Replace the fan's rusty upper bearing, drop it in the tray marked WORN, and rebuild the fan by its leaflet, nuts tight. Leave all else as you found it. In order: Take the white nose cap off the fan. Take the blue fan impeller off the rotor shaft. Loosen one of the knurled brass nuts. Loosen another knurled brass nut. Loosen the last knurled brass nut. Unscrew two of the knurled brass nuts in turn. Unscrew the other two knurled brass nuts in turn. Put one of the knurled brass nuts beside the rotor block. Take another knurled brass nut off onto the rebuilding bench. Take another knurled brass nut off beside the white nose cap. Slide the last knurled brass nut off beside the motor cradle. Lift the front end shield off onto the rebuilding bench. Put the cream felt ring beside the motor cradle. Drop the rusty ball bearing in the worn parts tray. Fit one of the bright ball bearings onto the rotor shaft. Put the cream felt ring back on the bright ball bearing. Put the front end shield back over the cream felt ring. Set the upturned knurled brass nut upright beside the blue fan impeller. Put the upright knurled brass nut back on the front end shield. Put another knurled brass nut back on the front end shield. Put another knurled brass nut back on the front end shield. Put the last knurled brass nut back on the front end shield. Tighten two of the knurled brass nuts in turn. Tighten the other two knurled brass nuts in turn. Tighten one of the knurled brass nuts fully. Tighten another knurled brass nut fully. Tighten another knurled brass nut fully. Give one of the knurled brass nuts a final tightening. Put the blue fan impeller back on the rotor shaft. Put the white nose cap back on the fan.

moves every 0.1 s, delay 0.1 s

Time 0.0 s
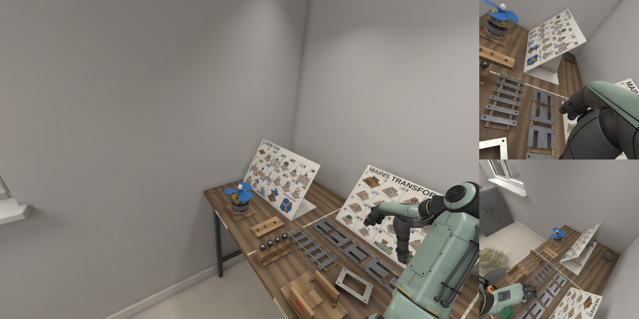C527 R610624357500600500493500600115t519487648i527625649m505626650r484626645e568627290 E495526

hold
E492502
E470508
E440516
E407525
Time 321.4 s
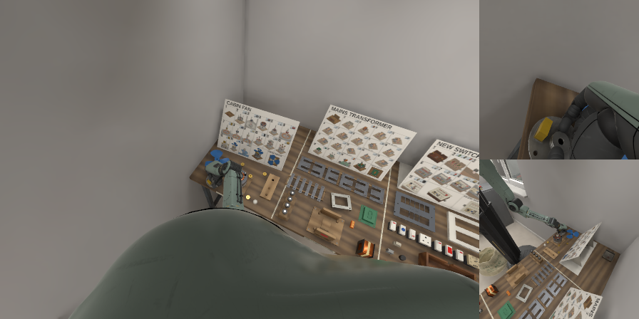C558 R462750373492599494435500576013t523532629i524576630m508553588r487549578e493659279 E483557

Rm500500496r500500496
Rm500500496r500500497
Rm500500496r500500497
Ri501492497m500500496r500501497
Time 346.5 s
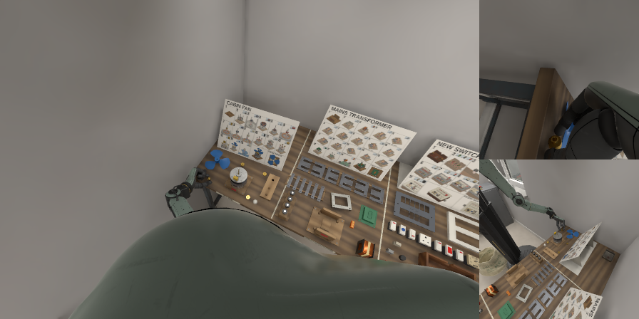C558 R455747372573562529463500593014t520534649i521581651m508553577r486551569e469658273 E483557

Ri500499500m500499505r500498508
Rm500500503
Rm500500503r500500503
R501499501498500505500
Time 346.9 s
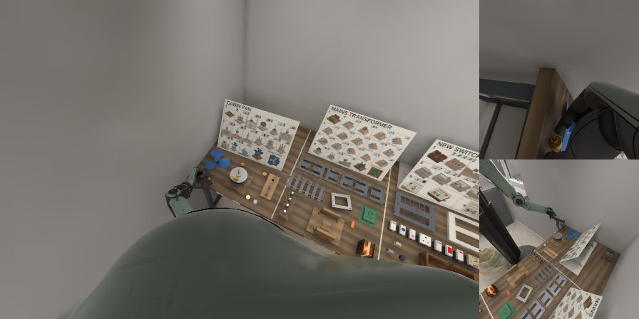C558 R455747372573562529463500593016t520532649i520581651m508553583r486548578e470658273 E483557

R502498501496500510500m500500503r500500501
R503498501495500513500m500500503
R503498501494500515500
R504497502493500517500m500500503
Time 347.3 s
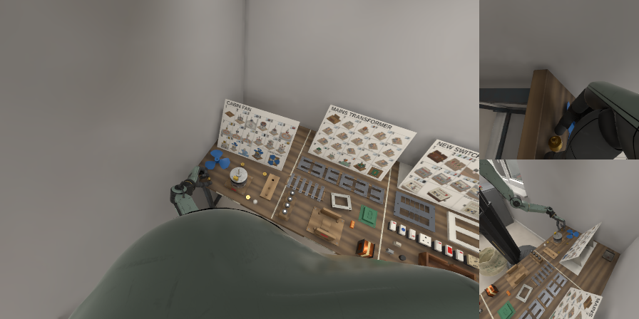C558 R455747373562574525463500593016t520532649i520581651m508553587r486548579e475660269 E483557

R504498503493500518500
R504498502493500518500m500500502
R504499501493500519500
R504499502492500519500i500499499
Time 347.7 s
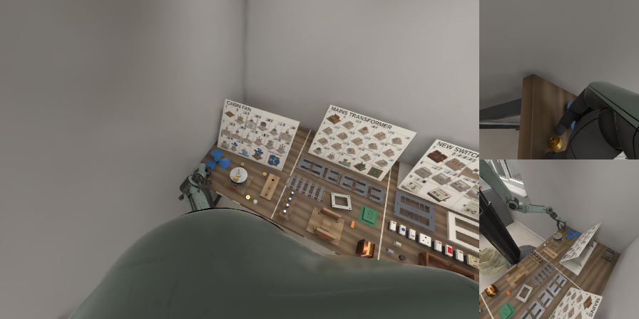C558 R455746373540590516463500593016t520532649i520581651m508553589r486548579e482662265 E483557

R504499502492501519500
R504500501492501519500
R504500501492500519500
R504500502493500519500
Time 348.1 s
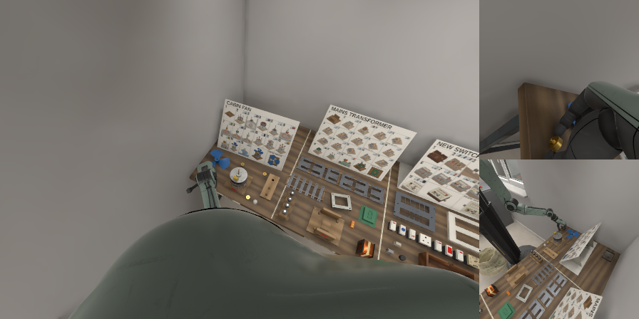C558 R456746373512599504463501593016t520532649i520580650m508553590r486548579e487663265 E483557

R504500502493500519500
R504501502492500519500
R503500502492500519500
R503501502493500517500
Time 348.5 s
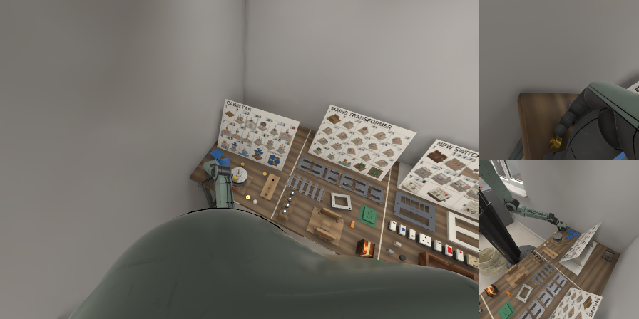C558 R457746374484598493463500593016t520532649i520580650m508553590r486548579e490662270 E483557

R503501501494500516500
R503502501494501515500t500501500
R502502501494501513500
R501502500496500508500
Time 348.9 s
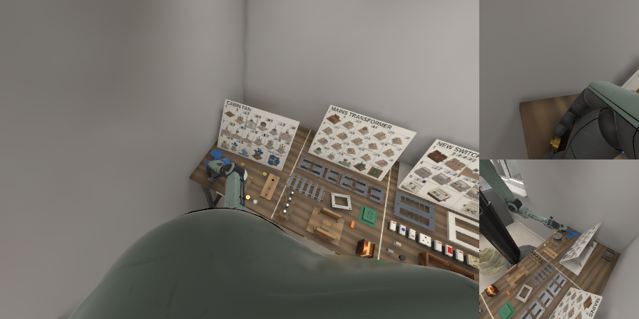C558 R457746374461591485463500593015t520532649i520580650m508553590r486548579e494659278 E483557

R500501500
hold
hold
R501501501500501500500t500501499i500502500
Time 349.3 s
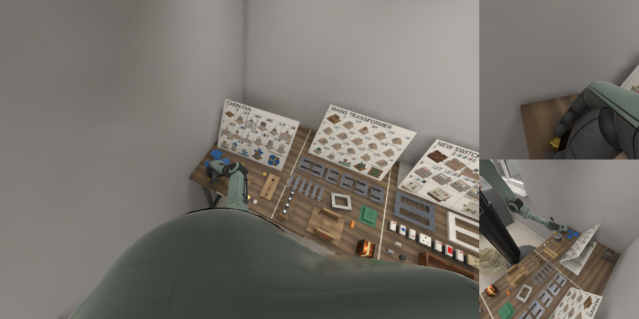C558 R457746374457588482463500593015t520532649i520580650m508553590r486548579e495658281 E483557

R503501502501502501500t500505499i500498500m500500499r500500499
Rt500509498i501494499m500500496r500500497
Rt500511498i501490498r500500496
Rt500510498i501491498m500500496
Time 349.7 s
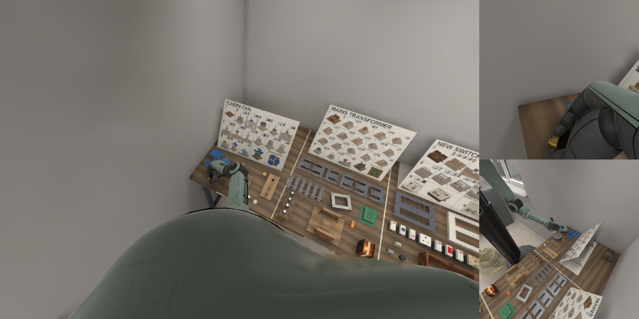C558 R458747374456588484465499594008t520538648i521577649m508553587r486548578e495658281 E483557

Rt500506499i501494499m500500496r500500497
Rm500500496r500500497
Rt500507498i501493498m500500496r500500497
R500499500t500508498m500500496r500501497
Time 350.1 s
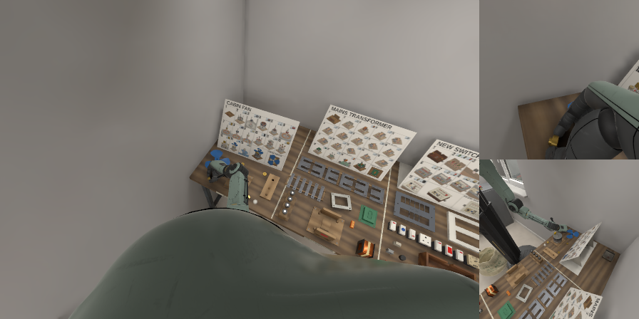C558 R458747374456588484465499594006t520539648i521575649m508553582r486548574e495658281 E483557

R499497500500500499500r500501497
R498496499502500493500i501492498m500500497r500501497
R497495498505500487500t501508498m500500497r500501497
R496495498507500483500m500501497
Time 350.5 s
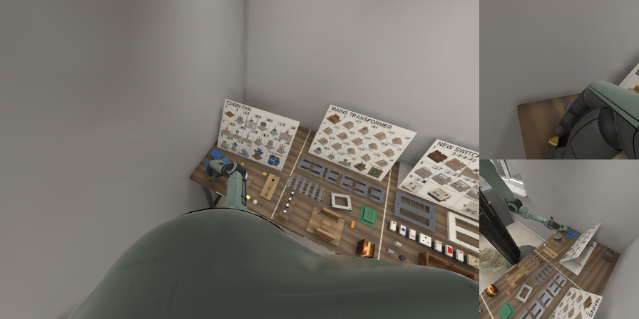C558 R457746374462592486465500594006t520539648i521575649m508553578r486549570e494659278 E483557

R495495498507500481500t501509498r500501498
R495496498507500481500
R495498498508500480500i501491498r500502499
R495500498508500480500
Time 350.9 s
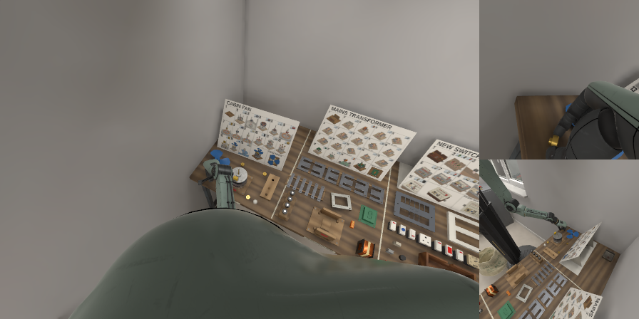C558 R457744374490599496465500594006t520540648i521575649m508554576r486551568e491662269 E483557

R495500498508500480500
R496501498507500481500
R496501498507499481500
R495501499507499480500
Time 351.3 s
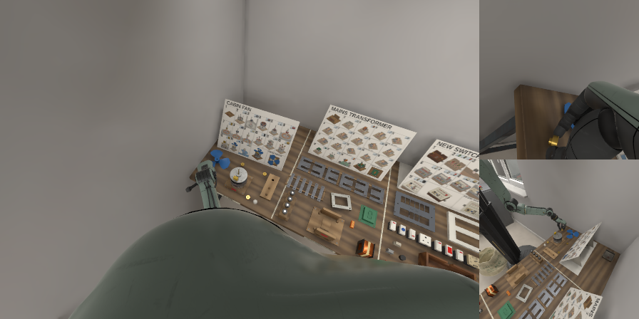C558 R456744373519598507465500594006t520540648i521575650m508554576r486552567e487663265 E483557

R495502498508500480500
R496502498508500480500t502510497
R496502498507500480500
R496502499508500480500
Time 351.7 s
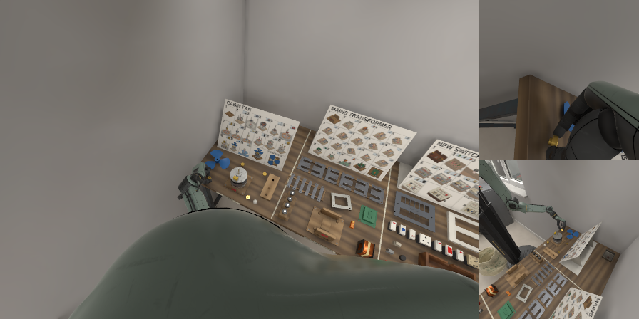C558 R456744373547586518465500594006t520540648i521575650m508554576r486552567e482662265 E483557

R497502499508500480500
R497503498507500481500
R497502499506500483500
R497502499505499486500
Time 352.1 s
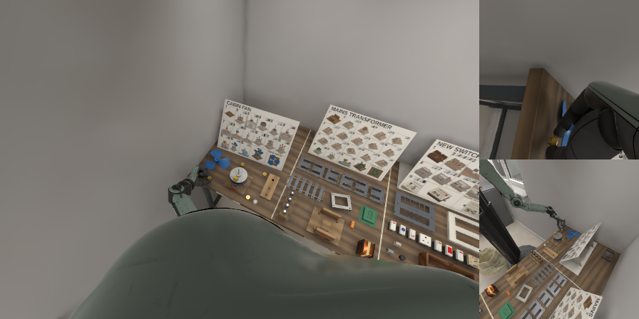C558 R455745373570567526465500594006t521540648i521576650m508554576r486552567e474660270 E483557

hold
R500500500500500498500
hold
hold
